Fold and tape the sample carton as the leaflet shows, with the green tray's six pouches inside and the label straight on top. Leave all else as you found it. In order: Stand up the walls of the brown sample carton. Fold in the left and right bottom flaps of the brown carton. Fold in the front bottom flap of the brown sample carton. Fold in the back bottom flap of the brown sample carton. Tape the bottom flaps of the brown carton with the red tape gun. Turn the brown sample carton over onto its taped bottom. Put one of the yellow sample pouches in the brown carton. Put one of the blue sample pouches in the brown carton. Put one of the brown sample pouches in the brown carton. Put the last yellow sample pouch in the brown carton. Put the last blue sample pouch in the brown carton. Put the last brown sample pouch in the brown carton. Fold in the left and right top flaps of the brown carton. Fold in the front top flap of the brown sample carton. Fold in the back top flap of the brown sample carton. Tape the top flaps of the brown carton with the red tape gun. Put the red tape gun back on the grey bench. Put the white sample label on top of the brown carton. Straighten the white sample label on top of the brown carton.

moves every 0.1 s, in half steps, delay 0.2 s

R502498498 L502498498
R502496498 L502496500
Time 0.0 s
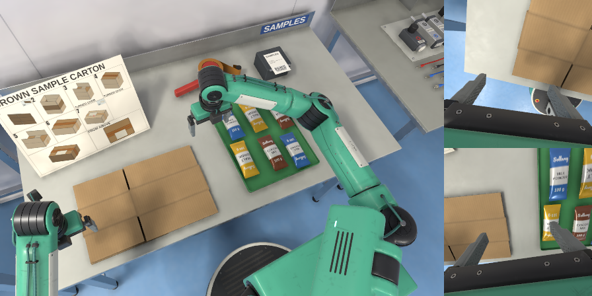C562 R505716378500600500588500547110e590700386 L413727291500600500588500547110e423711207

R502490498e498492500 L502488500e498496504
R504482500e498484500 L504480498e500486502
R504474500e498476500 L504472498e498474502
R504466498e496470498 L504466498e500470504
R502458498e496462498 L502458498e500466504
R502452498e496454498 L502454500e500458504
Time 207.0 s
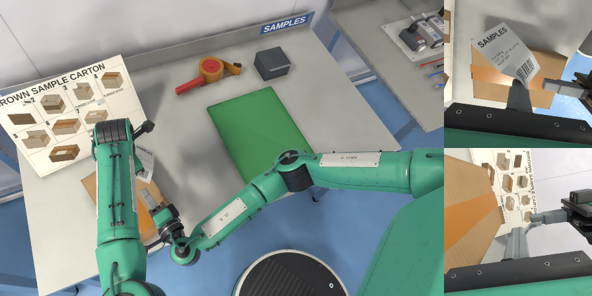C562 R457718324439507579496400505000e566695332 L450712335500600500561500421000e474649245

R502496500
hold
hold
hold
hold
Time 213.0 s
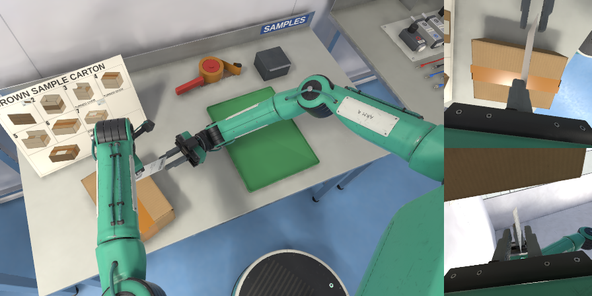C562 R469723347422484439561502421024e581668376 L450712335500600500561500421000e474649245

hold
R502498498500500500476
hold
hold
hold
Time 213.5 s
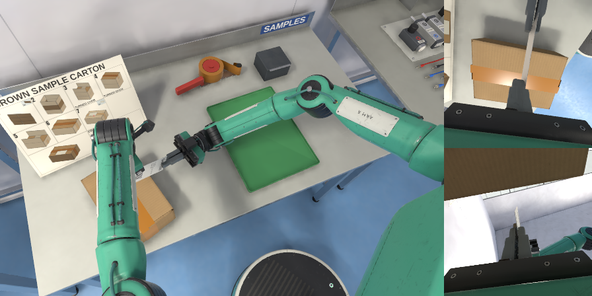C562 R468723347422484439561501421000e580668376 L450712335500600500561500421000e474649245

hold
hold
hold
hold
hold
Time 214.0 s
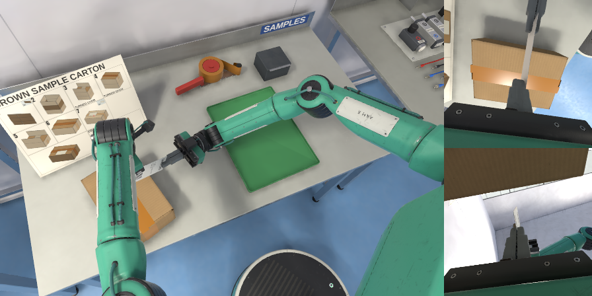C562 R468723347422484439562501421000e580668376 L450712335500600500561500421000e474649245

hold
hold
hold
R504496498
hold
hold
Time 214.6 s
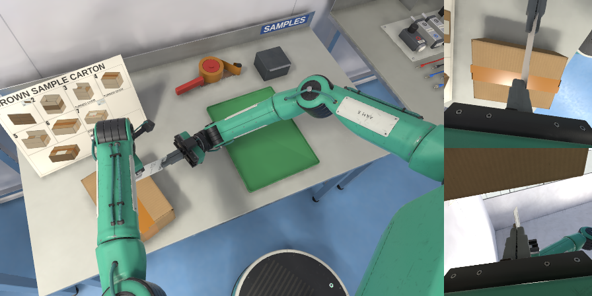C562 R468723347422484439562501421000e580668376 L450712335500600500561500421000e474649245

hold
L500496496
L496494494
L494492492
L494492490
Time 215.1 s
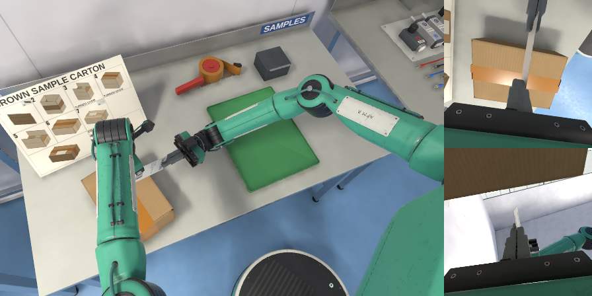C562 R468722347422484439561501421000e580668376 L449712335500600500561500421000e474649245

L496492492
L496492492
L494492492
L494492494
L494492494
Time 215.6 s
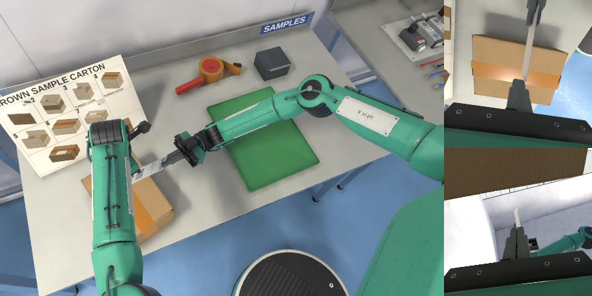C562 R468722347422484439562501421000e580668376 L447710333500600500561500421000e473648243

L496492492
L496492490
L494490490
L494490492
R502498498 L494492494
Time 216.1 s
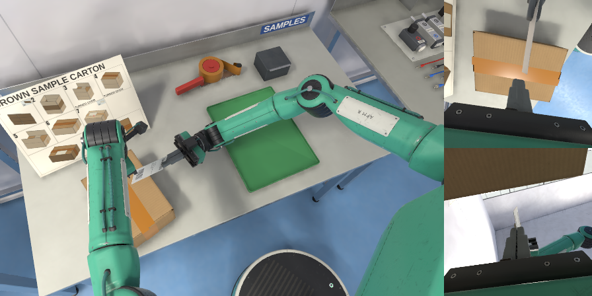C562 R468722347422484439562501421000e580668376 L446708332500600500561500421000e473647242

L496494494
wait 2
L502498498
hold
R510492504490500498500 L496494494
R523484513470502493500 L485490483
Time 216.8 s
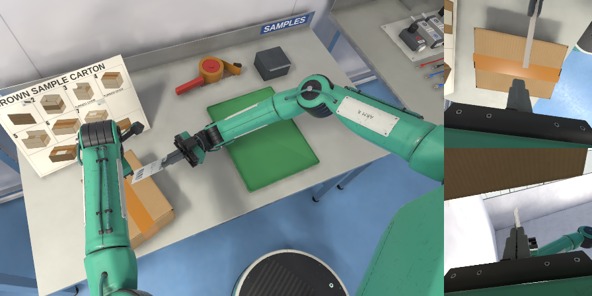C562 R468723347422484439562501421000e580668376 L444707331500600500561500421000e472647241

R529478517453506488500 L473484473
R523474513443512485500 L466478466
R514472501437518485500 L464478464
R505472486433522481500 L465480468
R493474474429528479500 L475486477
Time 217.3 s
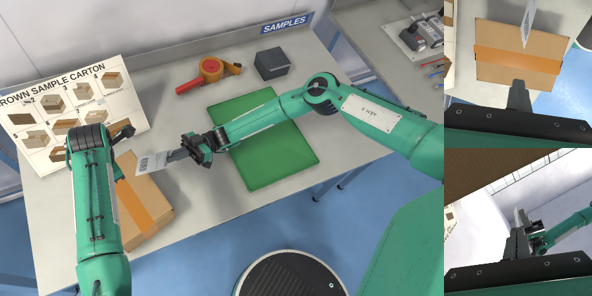C562 R473719350418473450557471423000e587669380 L438704326500600500561500421000e470645237

R486476465429534477500e528542491 L490492490
R478482457431540475500e513552477
R468486450431544473500e494560458
R463494444435546475500e469564435
R461502440439548477500e448560416
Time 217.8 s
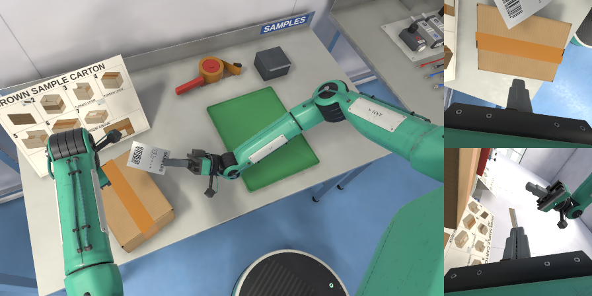C562 R470712343404473496525418449000e596679379 L433702321500600500561500421000e469644235

R465512440447552480500e433556399
R469516445455554484500e425550384
R474522455468552493500e428542377
R483530469484550501500e435530379
R493526482496538506500
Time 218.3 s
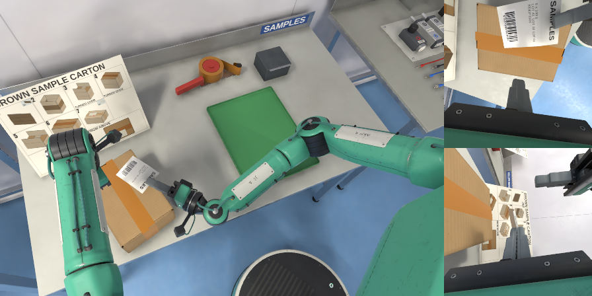C562 R459714327414506551493400500000e579697350 L433702321500600500561500421000e469644235

R498510492500518504500
hold
R506498502500502500500
R504498500
hold
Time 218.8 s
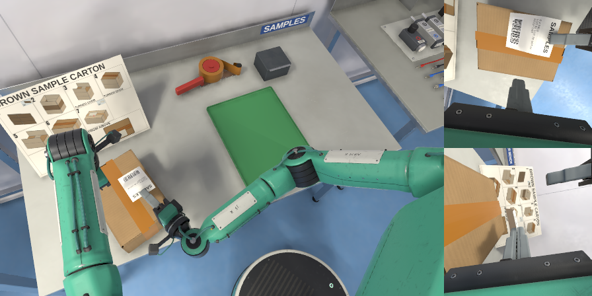C562 R457719323427507568495400506000e574699338 L433702321500600500561500421000e469644235

hold
hold
L504498502
hold
hold
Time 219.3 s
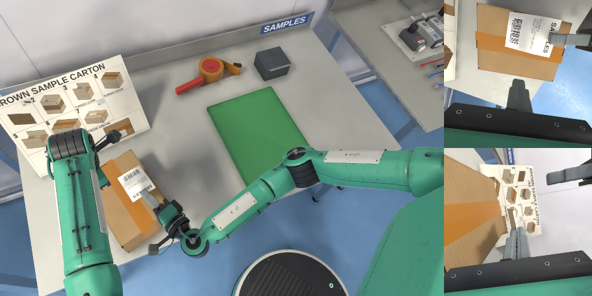C562 R457719323427507568495400506000e573700337 L433702321500600500561500421000e469644235

hold
R506516506492500496500 L514510507
R507536512484500489500 L523522517
R505542514477500483500 L531532525
R501536512473500479500 L535538528e515516529
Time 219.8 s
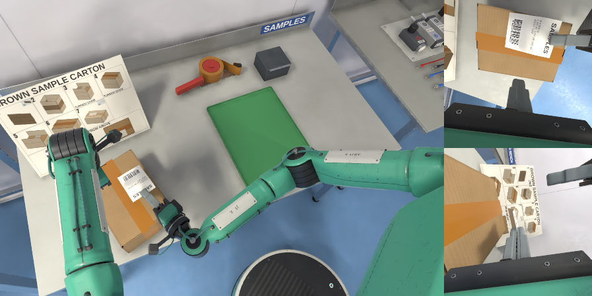C562 R457722324427512568493401509000e575701337 L434704322500600500561500421000e470646236

R500534508471500479500 L539546526e515516529
R500532504471500479500 L541546528500502502500e519524531
R502526502475500481500 L539544528e523530533
R502520502481498485500 L539542530e522522535
R502516502488498491500 L533536524e521520531
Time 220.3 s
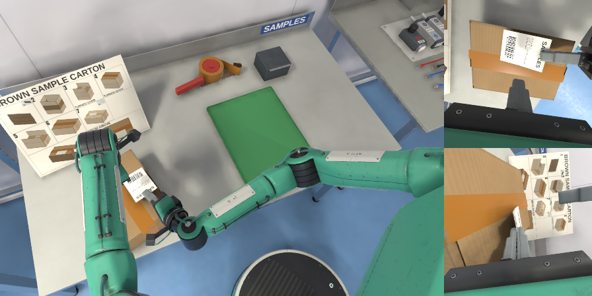C562 R457732326433542561474409534000e575701338 L443716330500600500561500420000e474651243

R502508502494500496500 L527526517e517518525
R502502498 L516514509
R502500498
hold
hold
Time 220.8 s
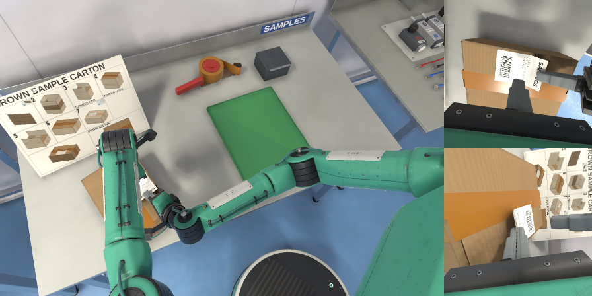C562 R457735327435551557469414541000e575701338 L449724335500600500561500420000e477654246

hold
hold
R504498502
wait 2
L502522500
L502546500500502500500
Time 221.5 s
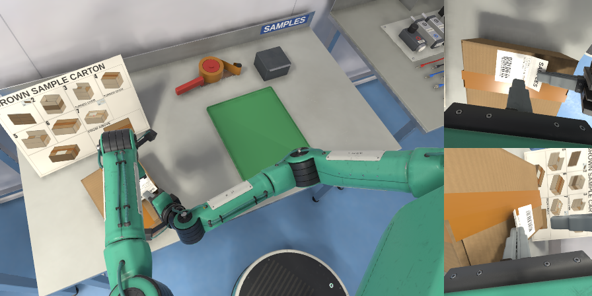C562 R457735327435551557469414540000e576701338 L449723335500600500561500420000e477654246

L504554500
L506550498
L506540498
L502530498
L500518498
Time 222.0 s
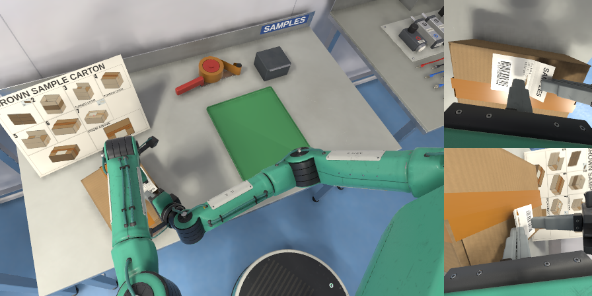C562 R457736327435551557469414540000e576701338 L450736335500600500560500420000e480661249

R502498498500500500514 L502510500
R500496498500500500509
R500496498
hold
R502496496
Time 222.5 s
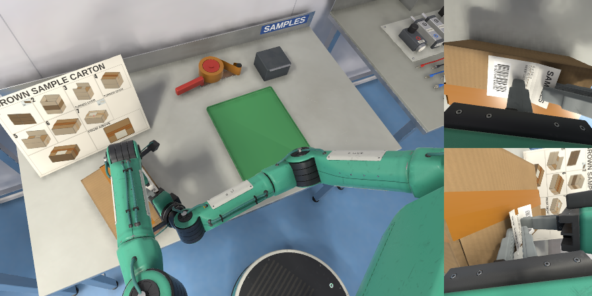C562 R457735327435550557469414540014e575701338 L449739335500600500560500420000e481662250

R506498492
R513498487
R519496475
R521494471
R515496481
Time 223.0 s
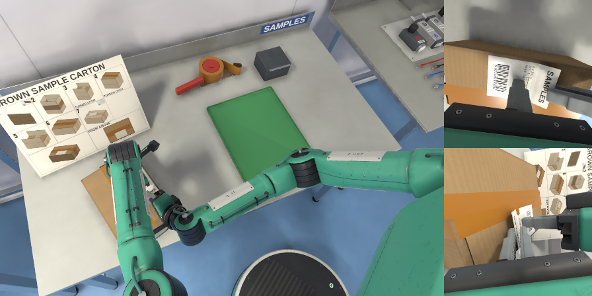C562 R459735325435551557469414541008e576702337 L449739335500600500560500420000e481662250

R506498494
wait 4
R500498500
hold
hold
hold
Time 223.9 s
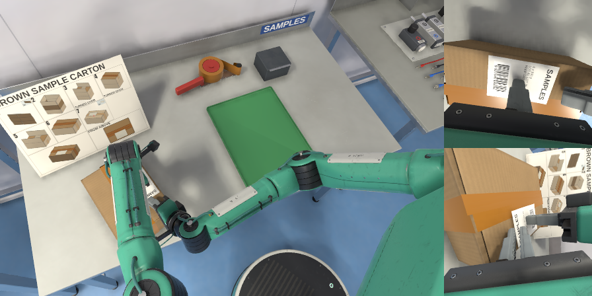C562 R461734321435550557469414540008e577703336 L449739335500600500560500420000e481662250

R519482477500500500512e500500502 L500496500
R536464454500500500532e504504498 L500488498500500500530
R541446446e502504494 L502482496
R538438450e498500492 L506482494500500502535
R523458469e494498494 L506492494
R508484490 L504502496500500500500
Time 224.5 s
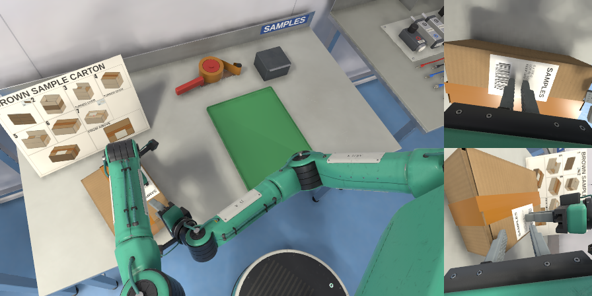C562 R467726312435551557469414541040e578704336 L449737335500600500560500420033e480661249

R502498500 L502514498
L502516500
L504516500
L504514500
hold
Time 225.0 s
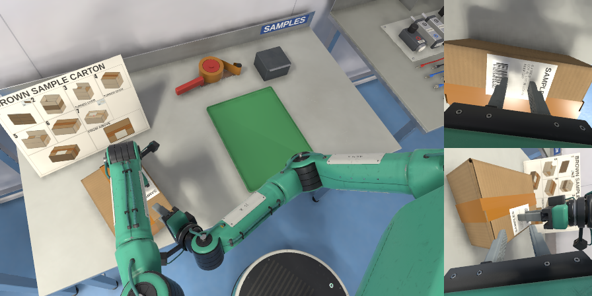C562 R469723310435551557468414540040e578704335 L449739334500600500560500420036e480662249

L504512500
L504502500
L504488500500500500532
L504482500
L502480498500500502540e498488502
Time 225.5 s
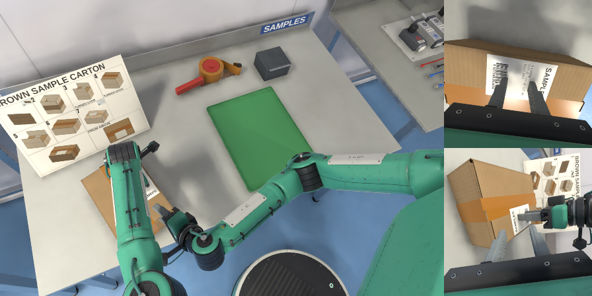C562 R469723309435551557469414540040e578704335 L449739334500600500560500420036e481662249

L502490498500500502520e502490506
L500502498
L502514498
L502518498
L502516498
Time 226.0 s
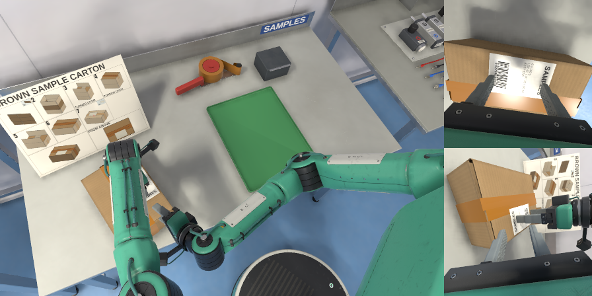C562 R469722309435551557469414540040e578704335 L449736335499600500560500420081e480660249

L502516498
hold
hold
hold
L502514498
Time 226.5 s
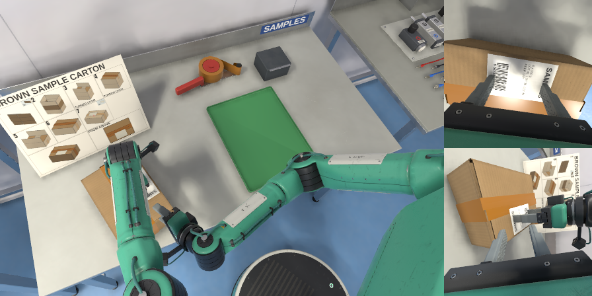C562 R470722309435550557469414540040e578704335 L449739334500600500560500420081e481662250

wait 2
R510484498500500500510 L504506498
R522468497500500500524 L504494496
R528460497 L502474498
R532458501500500500514 L502448496502500500505
R533458514 L503426484
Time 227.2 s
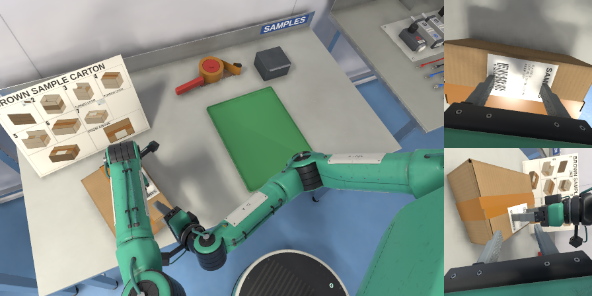C562 R471719309435551557468414541064e578704336 L449738334500600499560500420081e480662249

R535464526500500500514 L500418466500500500507e468464458
R532474538 L493424444e461460440
R530484543500502500507 L489432425498500500507e461468424
R526492545 L486434415e466476416
R522496545 L486434413500500498500e470474417
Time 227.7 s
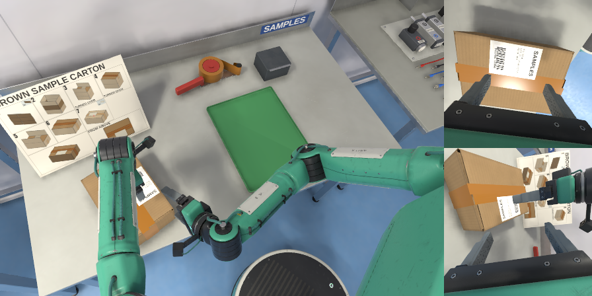C562 R480710314435551557468414541093e583704343 L448721327499600500560501420093e472653238

R518500541 L488438419e475470425
R513502533 L489446433e485478439
R507502518 L494468462
R504500508 L499488486
hold
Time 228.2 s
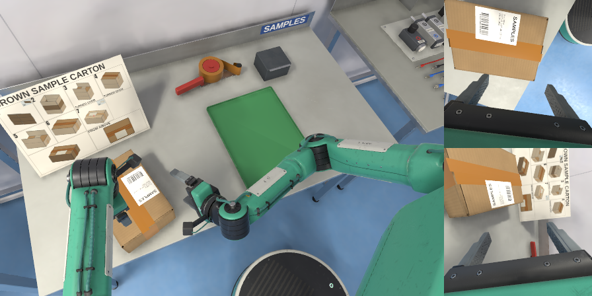C562 R485710326436551557468414541100e590703352 L444703305499600501560501420100e464645213

hold
hold
hold
R504496498
hold
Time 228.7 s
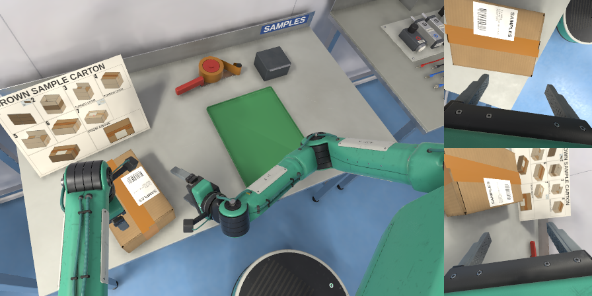C562 R485710326436551557468414541100e590703352 L444703304500600500560500420100e464645213

R504498500
hold
hold
hold
hold
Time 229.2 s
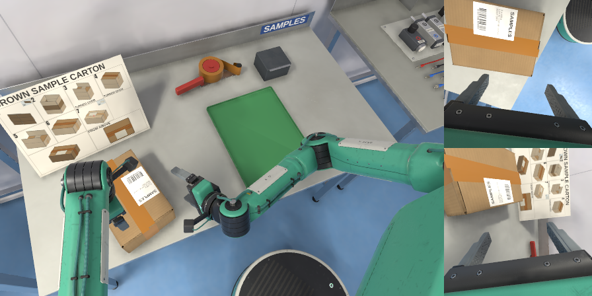C562 R485710326436551557468414541100e590703352 L444703304500600500560500420100e464645213

hold
hold
hold
hold
hold
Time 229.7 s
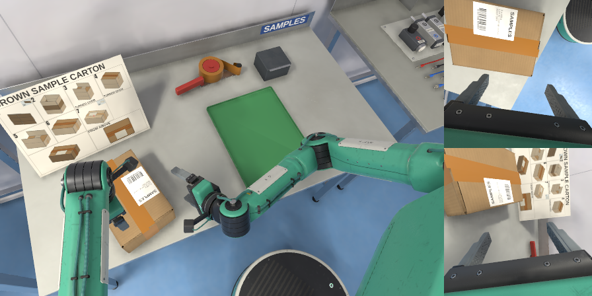C562 R485710326436551557468414541100e590703352 L444703304500600500560500420100e464645213

done
